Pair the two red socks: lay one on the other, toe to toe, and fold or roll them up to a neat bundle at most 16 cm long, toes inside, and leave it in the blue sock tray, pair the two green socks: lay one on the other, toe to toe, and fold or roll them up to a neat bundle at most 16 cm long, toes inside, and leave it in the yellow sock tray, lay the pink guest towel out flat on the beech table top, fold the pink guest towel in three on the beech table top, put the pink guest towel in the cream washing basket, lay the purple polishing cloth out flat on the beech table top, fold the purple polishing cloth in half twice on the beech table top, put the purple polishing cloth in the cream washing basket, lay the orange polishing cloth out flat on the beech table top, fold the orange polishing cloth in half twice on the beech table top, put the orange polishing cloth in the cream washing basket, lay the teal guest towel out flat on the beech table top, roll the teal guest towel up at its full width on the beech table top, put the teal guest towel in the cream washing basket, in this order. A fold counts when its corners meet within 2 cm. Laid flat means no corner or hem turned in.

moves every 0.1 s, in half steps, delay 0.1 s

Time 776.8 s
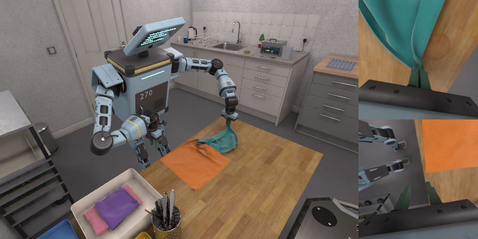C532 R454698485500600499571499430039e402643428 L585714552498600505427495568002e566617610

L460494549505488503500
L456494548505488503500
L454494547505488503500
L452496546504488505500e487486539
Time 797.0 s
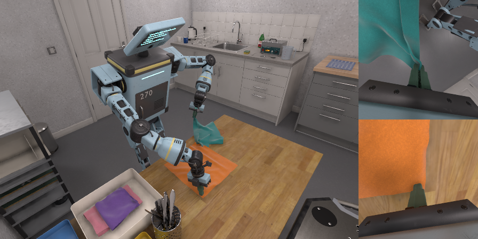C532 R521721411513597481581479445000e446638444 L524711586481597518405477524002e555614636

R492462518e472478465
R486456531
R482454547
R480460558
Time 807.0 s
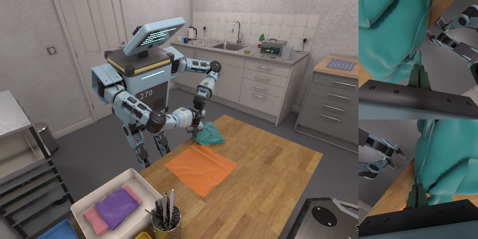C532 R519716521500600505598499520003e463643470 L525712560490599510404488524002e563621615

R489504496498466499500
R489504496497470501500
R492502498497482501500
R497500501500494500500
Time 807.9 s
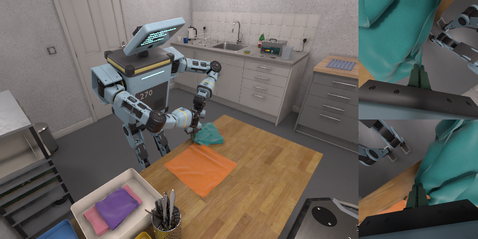C532 R517717521500600504590498543003e463641468 L525712560490599510404488524002e563621615

R497502494513480485500
R496502495513482485500
R497502494512482484500
R497502494512482484500
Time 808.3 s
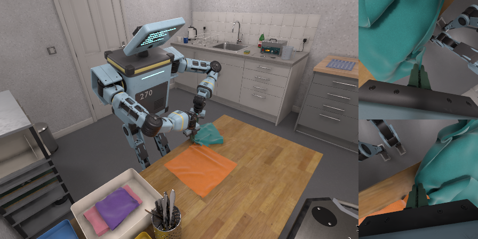C532 R516717519509599512584486552003e459642461 L525712560490599510404488524002e563621615

R494504494513482485500
R494506494513482485500
R497506494512482484500
R496504495512482484500
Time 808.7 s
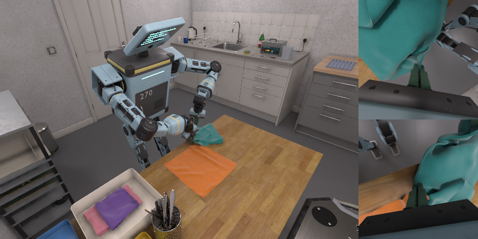C532 R515718518519595524573470562003e453644455 L525712560490599510404488524002e563621615

R496506495513482485500
R498506496513482485500
R499506495513482482500
R499504497512482484500
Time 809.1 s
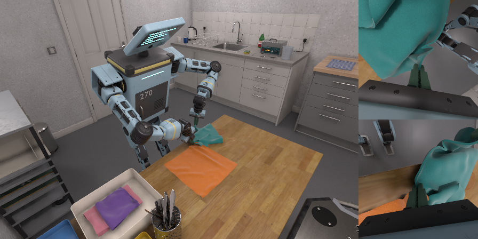C532 R515720517526590536560456567003e447646450 L525712560490599510404488524002e563621615

R498502499508490491500
hold
R500500500
hold
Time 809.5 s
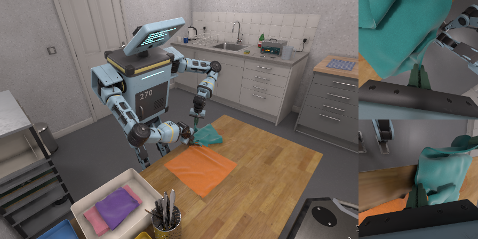C532 R514720516529586541553450569003e443647447 L525712560490599510404488524002e563621615

hold
hold
hold
hold
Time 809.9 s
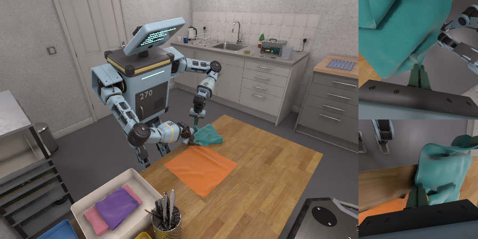C532 R514720516529587541553450569003e443647448 L525712560490599510404488524002e563621615

R500498500500498500514
R500498500500498500513
R500496500
R498494499
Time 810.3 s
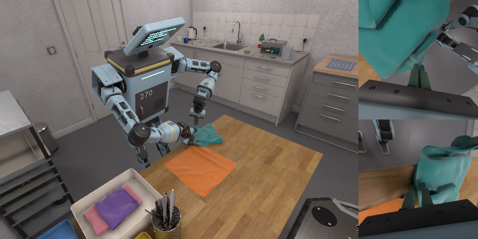C532 R514720516528587541552450569016e444646447 L525712560490599510404488524002e563621615

R496490495
R495486493499502502497
R497480489495508509500
R498474487488512516497
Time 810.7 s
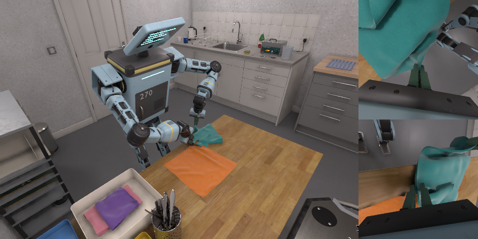C532 R514717515528587540554451569013e443645446 L525712560490599510404488524002e563621615

R505470491486516520500
R510472494487516518500
R509482496491510511500
hold
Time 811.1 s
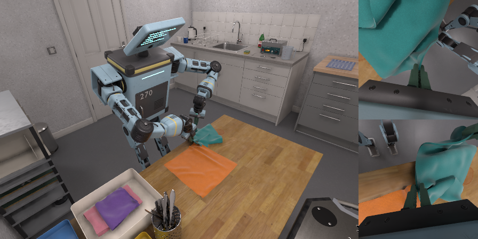C532 R515711514520593530566465566010e448640447 L525712560490599510404488524002e563621615

hold
hold
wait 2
R499500497500500500516
R500500496500500500526
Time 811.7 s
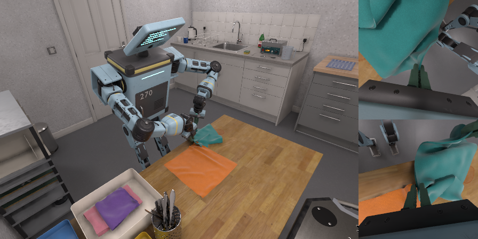C532 R515711513520594529567466566010e450639448 L525712560490599510404488524002e563621615

R500498493
R500494493
R501490494
R503490495
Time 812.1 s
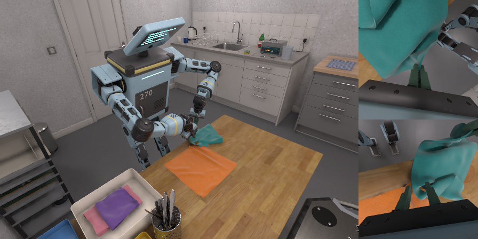C532 R515711512520594529567466566036e449639447 L525712560490599510404488524002e563621615

R502494497
hold
hold
R506506494494504506484
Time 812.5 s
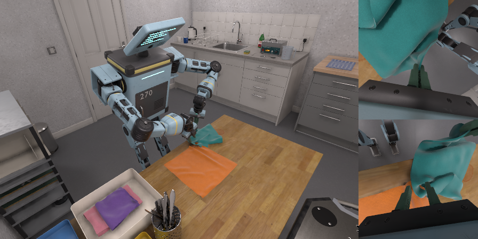C532 R515709511520594529567466566036e449638446 L525712560490599510404488524002e563621615

R511514488489508512471
R512518491486510513500
R512518495486512513481
R511516502488514509500
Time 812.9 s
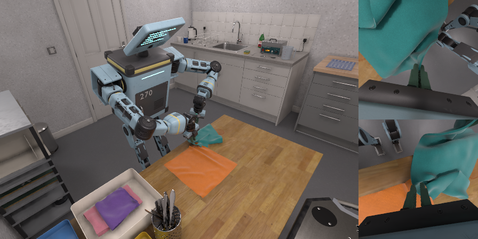C532 R517711510516596523571473565011e453638450 L525712560490599510404488524002e563621615

R511512509490514506500e523496527
R513512514
R516512516
R516516521
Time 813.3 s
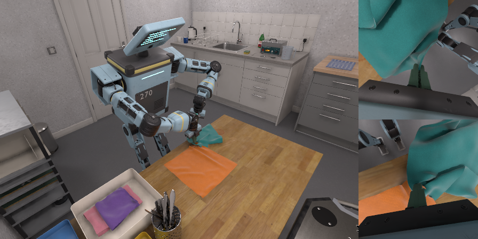C532 R520714511512598513578483559000e458637456 L525712560490599510404488524002e563621615

R517516519500500500500
R513516517
R511516513
R508512507
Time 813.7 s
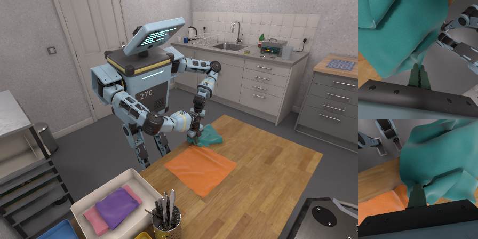C532 R523717515511598514579483559000e461640462 L525712560490599510404488524002e563621615

R507510504
R506506506
R508504509
R512502511
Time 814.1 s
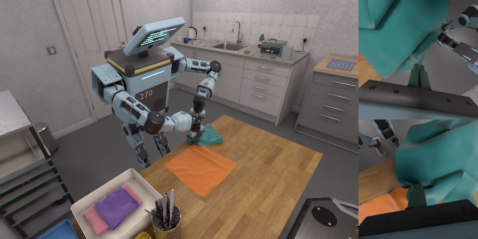C532 R525720517511598514579483559000e461641464 L525712560490599510404488524002e563621615

R514500515
R515500518
R515500518
R514500515
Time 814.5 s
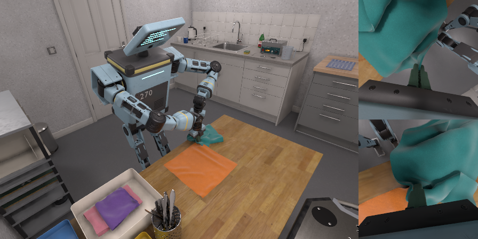C532 R527720520511598514579483559000e463641468 L525712560490599510404488524002e563621615

R510500510
R505500507
hold
hold
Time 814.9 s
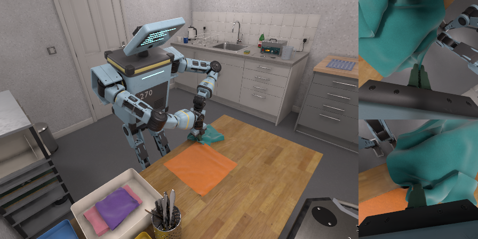C532 R529720522511598514579483559000e465641472 L525712560490599510404488524002e563621615

hold
R500494500
R498488499
R498478496
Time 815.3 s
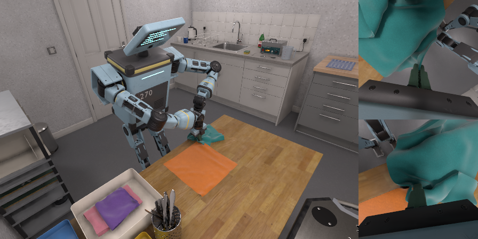C532 R529719522511598514579483559000e465641472 L525712560490599510404488524002e563621615

R496472495
R492468493
R487468490
R483472486e495480469
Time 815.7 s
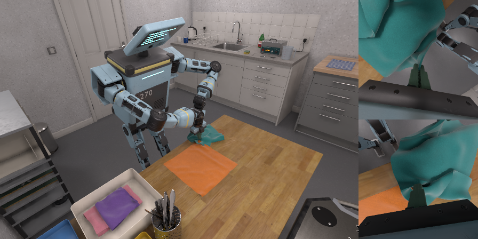C532 R528714521512598514579483559000e464639468 L525712560490599510404488524002e563621615

R483478486
R488488489
hold
hold
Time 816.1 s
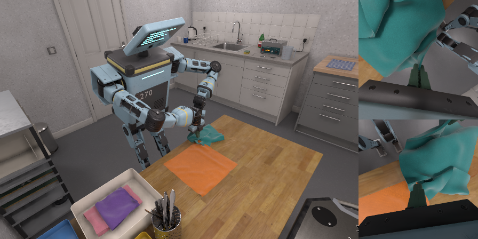C532 R525709518512598514579483559000e463635462 L525712560490599510404488524002e563621615

hold
hold
R489500507502514504500
R475502516504528505500
R468508519507534504500
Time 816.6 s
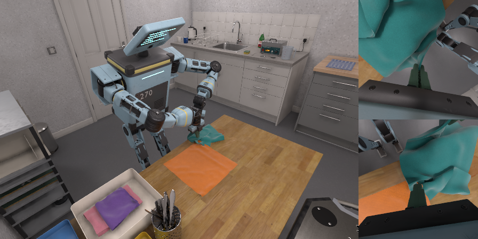C532 R524709519511598514581483556000e463636462 L525712560490599510404488524002e563621615

R466516519507536504500
R472526516509534505500
R478532515509532505500
R486532508507528504500
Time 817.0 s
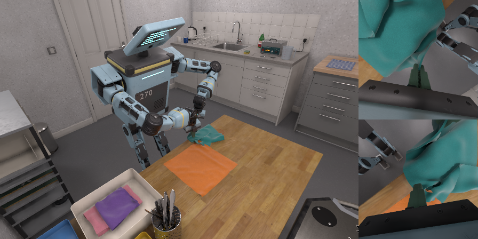C532 R518712523512598516593484533000e459641461 L525712560490599510404488524002e563621615

R493530505503522502500
R497526501501514503500
R500522500
R500516500500500500500
